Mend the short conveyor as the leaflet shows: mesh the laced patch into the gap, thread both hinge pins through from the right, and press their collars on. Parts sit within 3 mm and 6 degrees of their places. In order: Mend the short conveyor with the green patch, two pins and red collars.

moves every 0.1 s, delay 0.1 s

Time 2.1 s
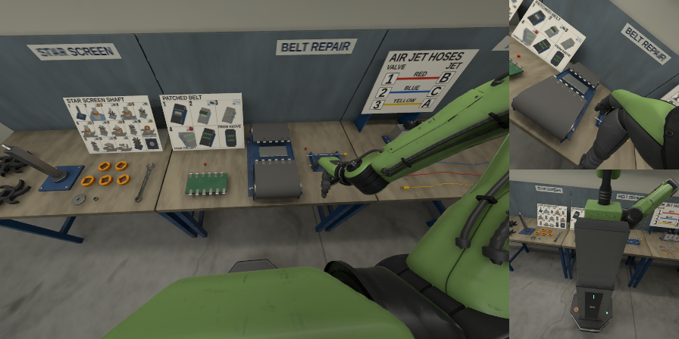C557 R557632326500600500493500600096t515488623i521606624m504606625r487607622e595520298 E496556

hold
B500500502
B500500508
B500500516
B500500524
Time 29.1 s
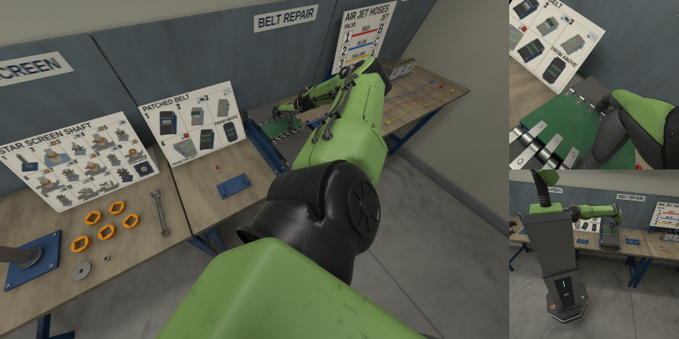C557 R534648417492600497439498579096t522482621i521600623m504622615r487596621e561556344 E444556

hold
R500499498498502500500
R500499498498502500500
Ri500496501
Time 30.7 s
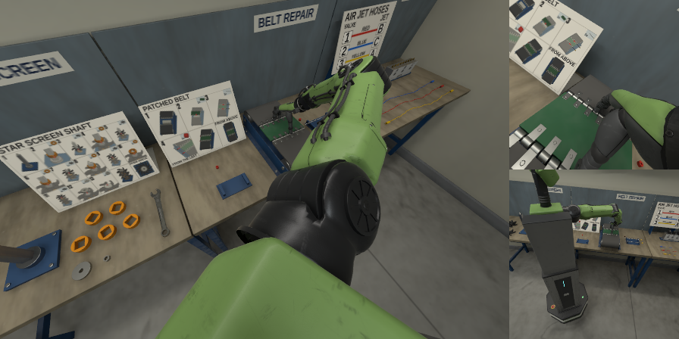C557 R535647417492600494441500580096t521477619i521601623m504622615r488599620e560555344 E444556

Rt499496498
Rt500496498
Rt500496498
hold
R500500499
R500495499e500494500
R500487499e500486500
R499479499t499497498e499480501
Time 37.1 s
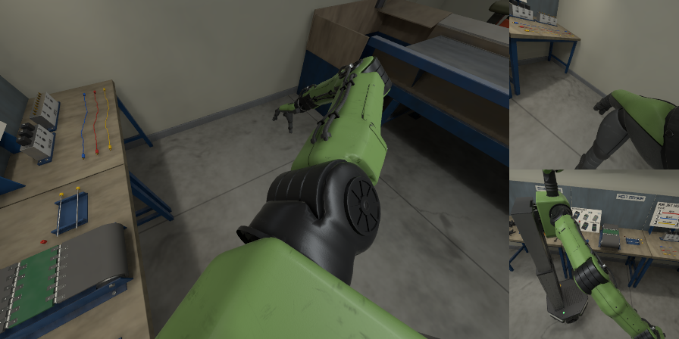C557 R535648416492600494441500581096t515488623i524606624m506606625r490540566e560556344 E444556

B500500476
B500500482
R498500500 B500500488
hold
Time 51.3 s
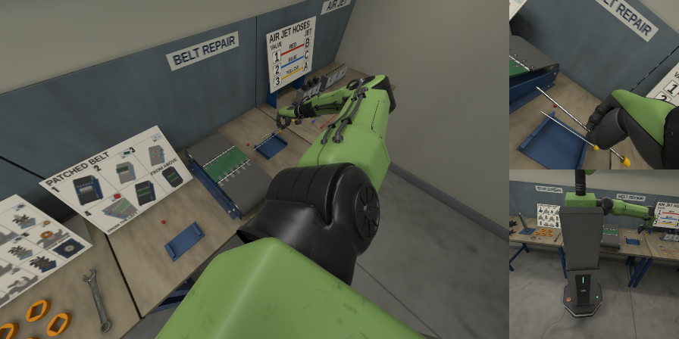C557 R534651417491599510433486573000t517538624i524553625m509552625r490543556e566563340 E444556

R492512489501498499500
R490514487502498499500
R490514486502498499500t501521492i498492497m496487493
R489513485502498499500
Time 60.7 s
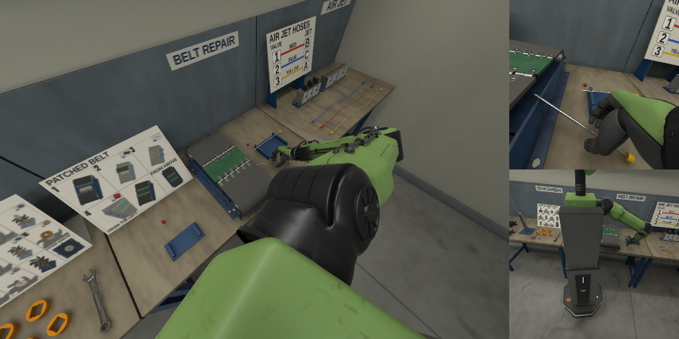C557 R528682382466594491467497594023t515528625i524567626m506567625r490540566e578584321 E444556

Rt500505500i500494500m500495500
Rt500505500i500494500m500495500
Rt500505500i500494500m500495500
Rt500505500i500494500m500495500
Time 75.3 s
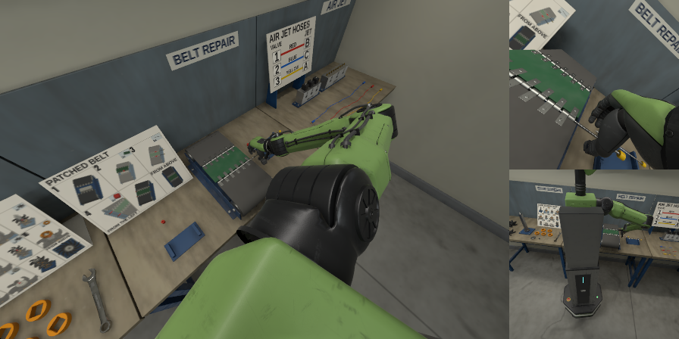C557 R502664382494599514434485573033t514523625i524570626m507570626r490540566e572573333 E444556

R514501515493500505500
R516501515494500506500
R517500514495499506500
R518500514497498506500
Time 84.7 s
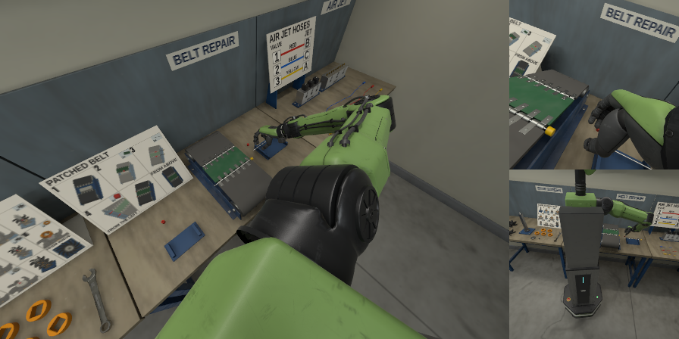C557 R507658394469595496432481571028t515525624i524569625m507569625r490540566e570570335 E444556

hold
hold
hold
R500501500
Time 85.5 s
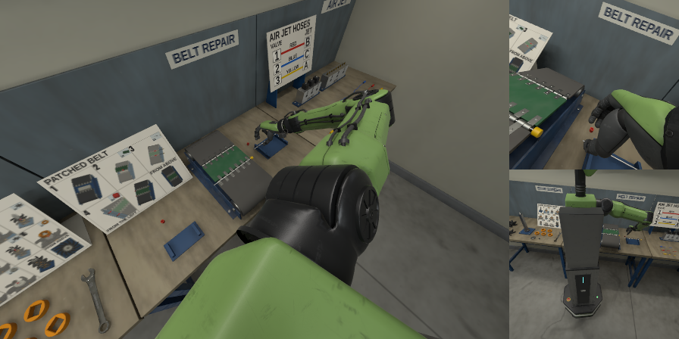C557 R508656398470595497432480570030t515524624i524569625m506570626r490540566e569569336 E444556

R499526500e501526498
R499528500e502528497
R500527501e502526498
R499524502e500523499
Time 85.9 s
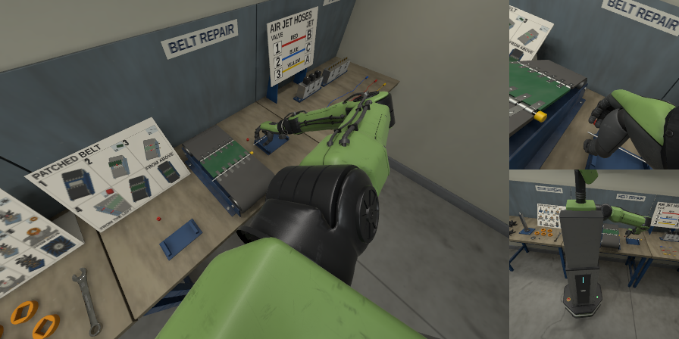C557 R508658397470595498432480571030t515524624i524569625m506570626r490540566e570571335 E444556

R499524502e500523499
R499524501e500522500
R499523501e500522500
R499524501e500523499
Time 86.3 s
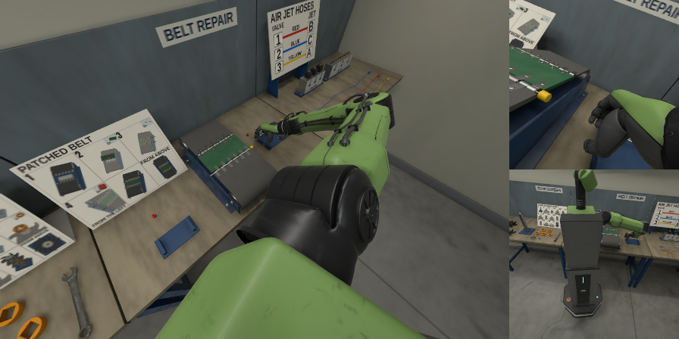C557 R508658397470595498432480571030t515524624i524569625m506570626r490540566e570571336 E444556

R499524502e500523499
R499524502e500523499
R499523502e500522500
R500500500500500500500
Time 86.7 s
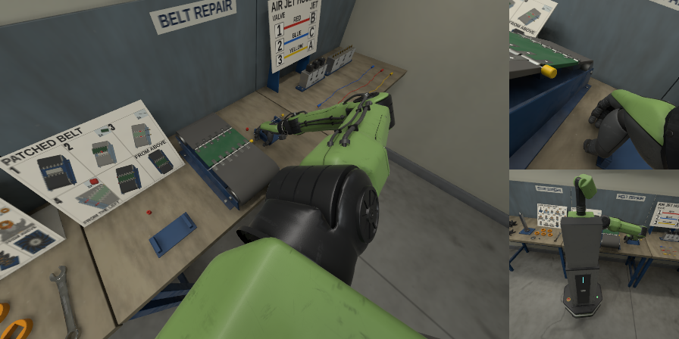C557 R508657398470595498432479571029t516526624i524569625m506570626r490540566e570570336 E444556

hold
hold
hold
hold
R500496499498498500500t499499501
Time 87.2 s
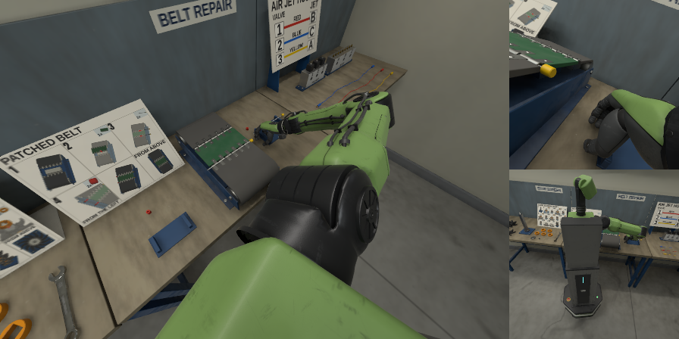C557 R508657398470595498432480571030t516525624i524569625m506570626r490540566e570570336 E444556

R499491498495496501500
R498484500493494502500
R497479501492492502500
R497475503493492503500t500500499
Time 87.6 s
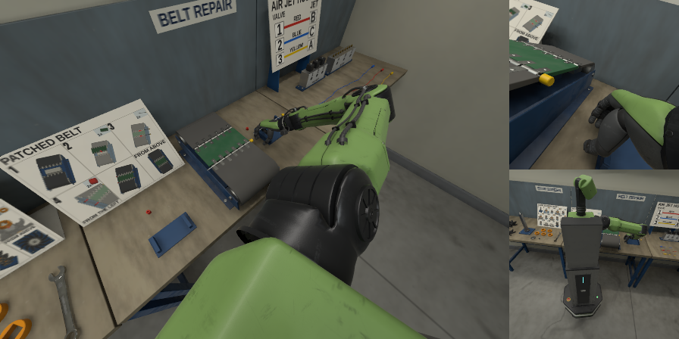C557 R507652397468594489428484567031t515524625i524569625m506570626r490540566e567563339 E444556

R498474505494493504500
R502479510497497502500
R506487515502501499500
R508492519505503498500
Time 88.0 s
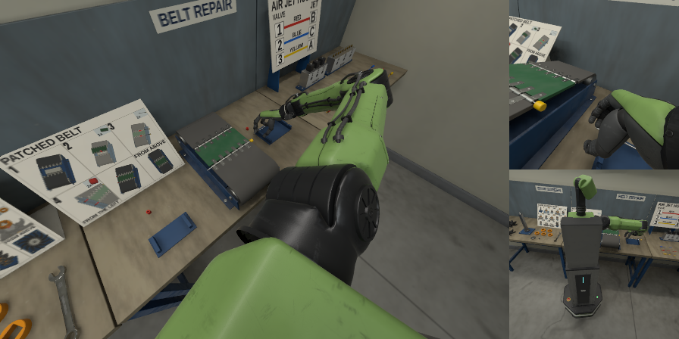C557 R507643399466592480423485563031t515524624i524569625m506570626r490540566e564560342 E444556

R508494520506503497500
R509494521507504496500
R510494522508505496500
R511493521508505497500
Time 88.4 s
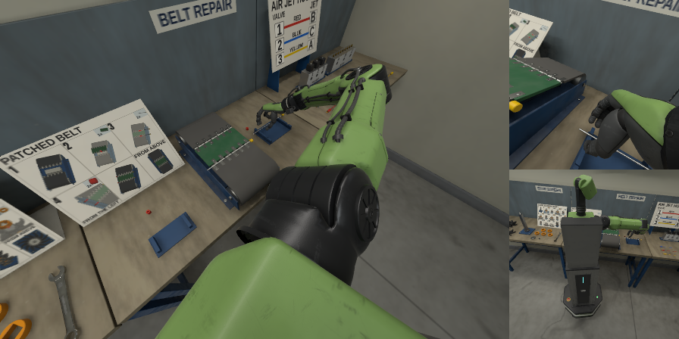C557 R511640408470595490426483565031t515524624i524569625m506570626r490540566e563558343 E444556

R511493520507504497500
R511493521507504496500
R511493521508505496500
R511491521508505496500
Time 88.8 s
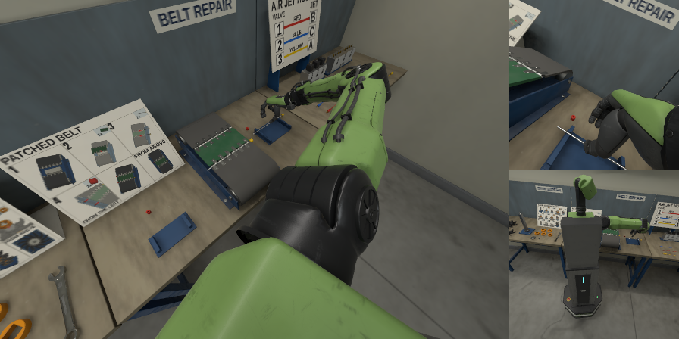C557 R516637418474597502429480568031t515524624i524569625m506570626r490540566e562557343 E444556

R511491520508505496500
R509491517507504497500
R507494512505503498500
R505496508504503498500
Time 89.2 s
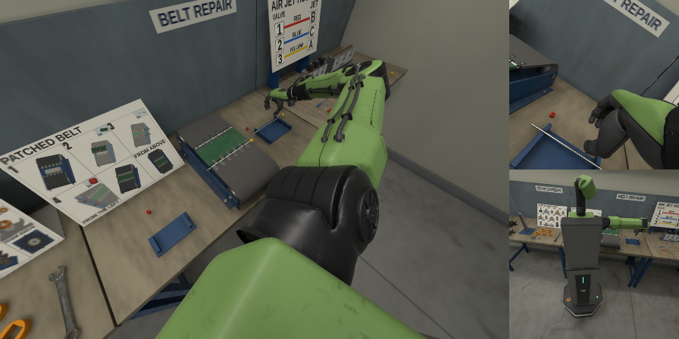C557 R521633427480597514433476570031t515524624i524569625m506570626r490540566e562557343 E444556

R504497506
hold
R500500501501500500500
hold
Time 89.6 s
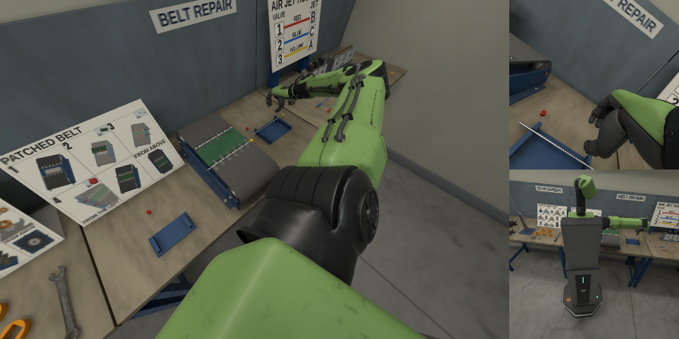C557 R523632430482597519434474571031t515524624i524569625m506570626r490540566e562557343 E444556

hold
hold
hold
R500500499
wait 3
R500501500
R500508500e500507500
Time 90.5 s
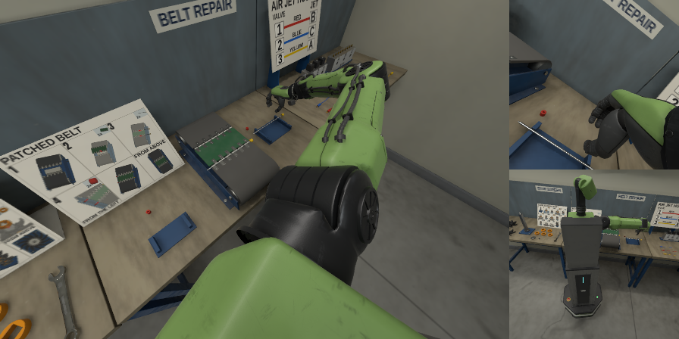C557 R523632430482597519434474571031t515524624i524569625m506570626r490540566e562557343 E444556

R500517500e500516500
R500524500e500522500
R500526501e501524499
R500526500e501524499
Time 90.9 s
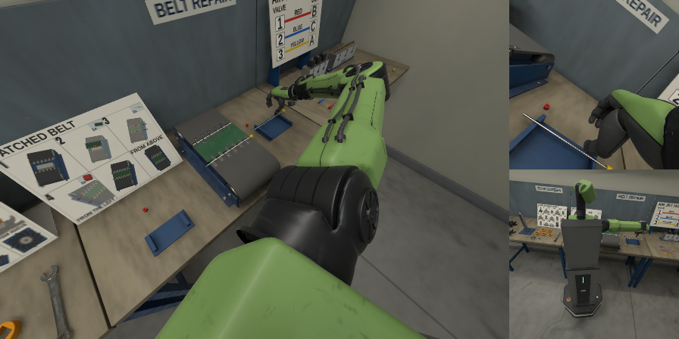C557 R523633430482597519434474571031t515524624i524569625m506570626r490540566e562557343 E444556

R500523500e500522500
R499516501e498518501
R499507501
R500501500
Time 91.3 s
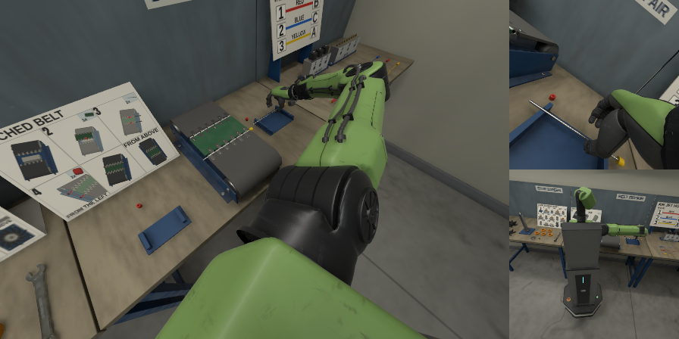C557 R523632430482597519434474571031t515524624i524569625m506570626r490540566e562557343 E444556

hold
hold
hold
hold
R499504500e499504501
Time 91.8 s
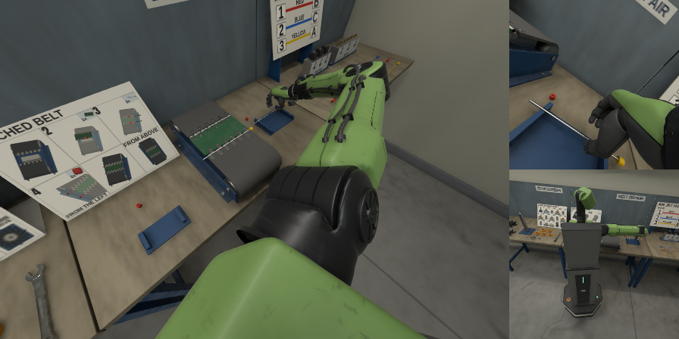C557 R523632430482597519434474571031t515524624i524569625m506570626r490540566e562557343 E444556

R500510500e499510501
R500515500e499514501
R500512500e499512500
R500505500
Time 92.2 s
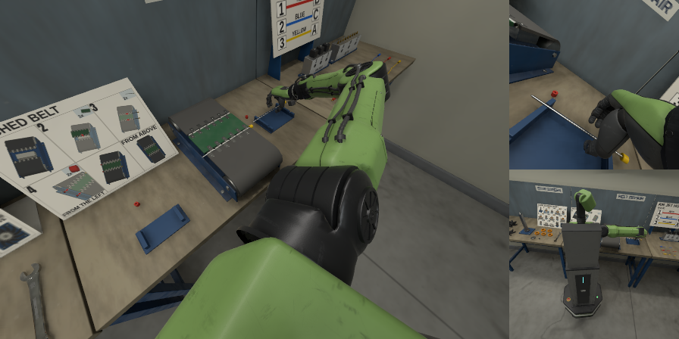C557 R523633430482597519434474571031t515524624i524569625m506570626r490540566e562557343 E444556

hold
hold
hold
Ri500499500m500498500
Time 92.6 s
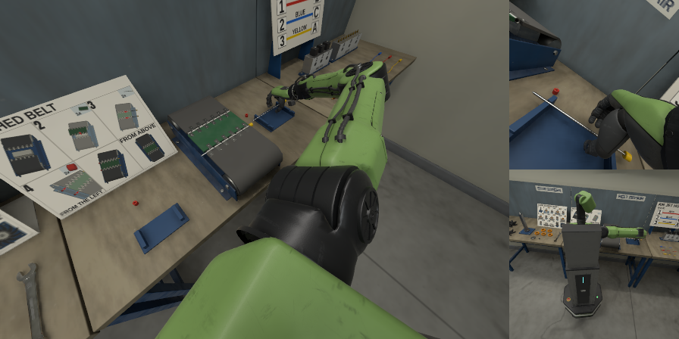C557 R523632430482596519434474571031t515524624i524569625m506570626r490540566e562557343 E444556

Rt500504500i500495500m500494500
hold
Rt500504500i500495500m500494499
Rt500503500i500495500m500494499
Rt500503500i500495500m500495500
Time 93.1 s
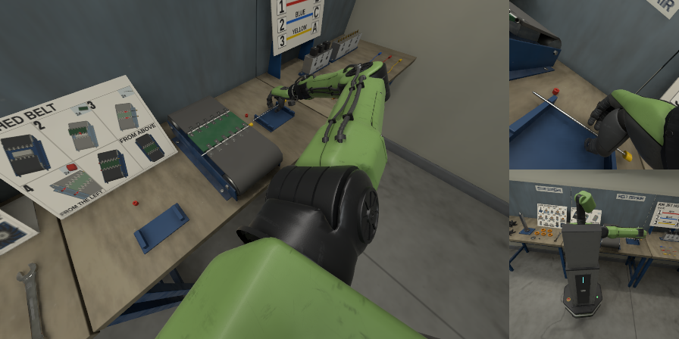C557 R523633430482596519434474571020t515528624i524564625m506562625r490540566e562557343 E444556

Rt500503500i500495500m500496500
Rt500504500i500495500m500495500
Rt500504500i500495500m500495500
Rt500504500i500494500m500495500
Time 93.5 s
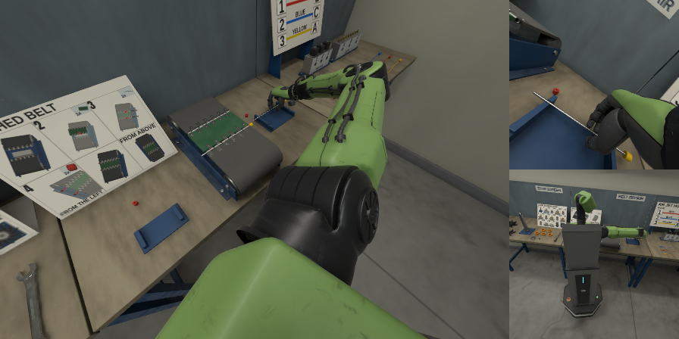C557 R523633430482596519434474571011t515531624i524558626m506557625r490540566e562557343 E444556

Rt500504500i500494500m500495500
Rt500504501m500499500
Rt500504500i499499499m500500499
Rt500503499i499496499m499497499
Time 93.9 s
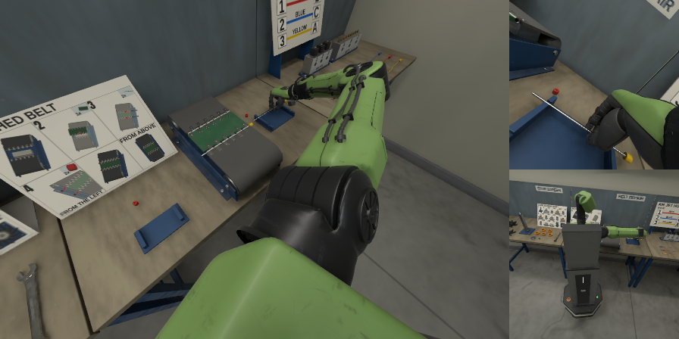C557 R523632430482596519434474571003t515535625i525553626m507553626r490540566e562557343 E444556

Rt501508497i498493498m499494498r500501498
Rt501512495i498490496m499491496r500500497
Rt501513495i497490496r500500497
Ri497491496r500500497
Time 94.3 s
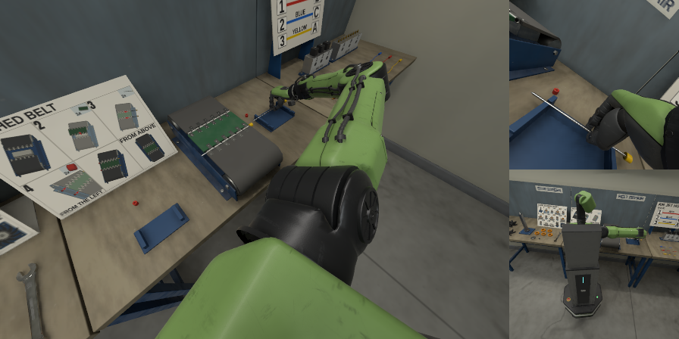C557 R523633430482597519434474571000t515537624i524552626m506552626r490540564e562557343 E444556

R500498499i497492497r500500497
R500492500r500500497e499492501
R500484500r500500497e499484501
R500477499e499478501
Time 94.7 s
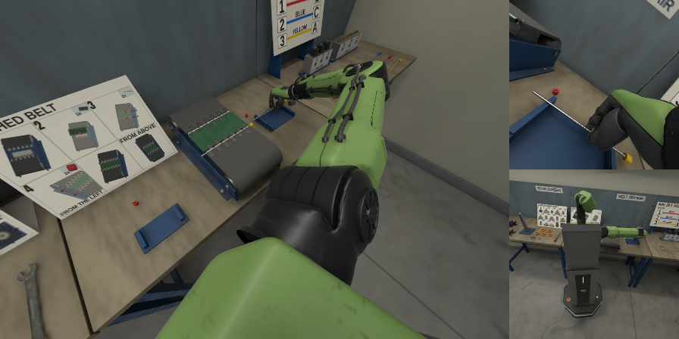C557 R523632430482597519434474571000t515537624i523551626m506552625r490540560e562556343 E444556

R500473499r500501497e498475501
R500472499e498475501
R500475498e499476501
R500477498r500501499e499477500
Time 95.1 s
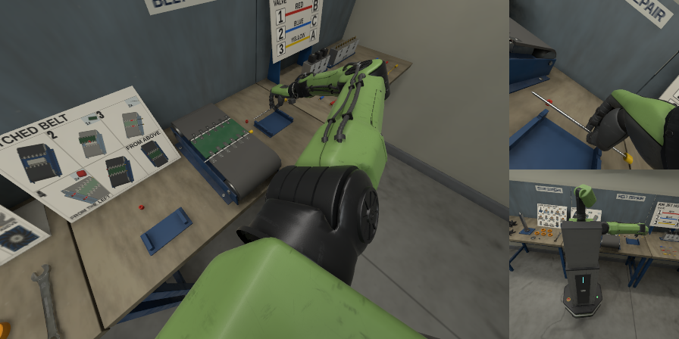C557 R523631430482597519434474570000t515537624i523551626m506552625r490541557e561556344 E444556

R500476498e499477501
R500476498e499477501
R500477498m500494497r500501500e500478500
R500479498e500479500
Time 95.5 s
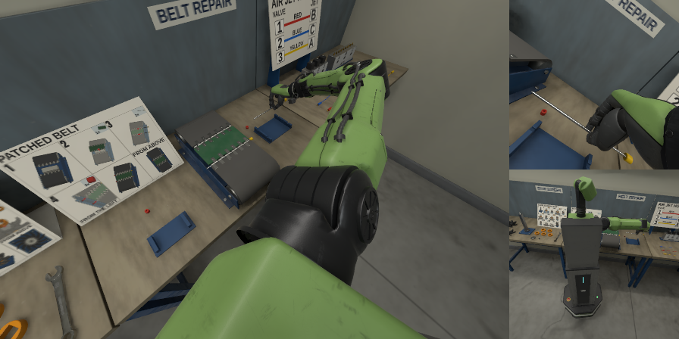C557 R523631430482597518434474570000t515537624i523551626m506552625r490542556e561555344 E444556

R500484498e501482499
R500492498
hold
R500499501
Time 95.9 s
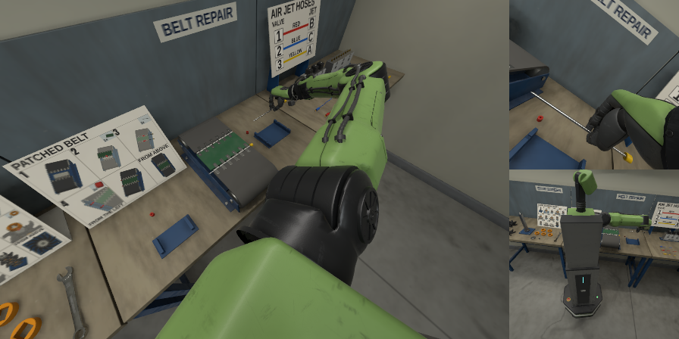C557 R523633430482597519434474571000t515537624i523551626m507552625r490543556e562557343 E444556

hold
hold
R496500498501500501500
R492503497502500502500
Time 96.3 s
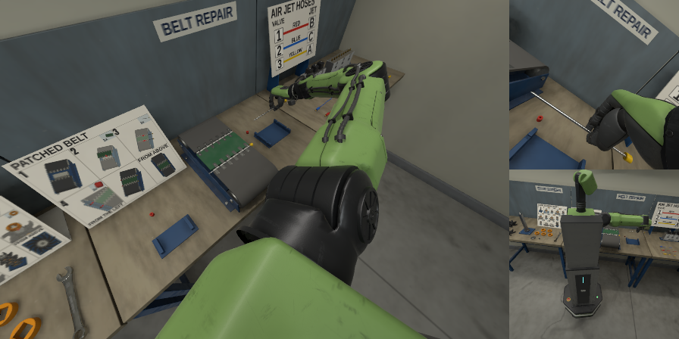C557 R523632430482596519434474570000t515537624i523551626m507552625r490543556e562557343 E444556

R488506495503500503500
R486507494504500503500
R484507494504501504500
R483506494504501504500
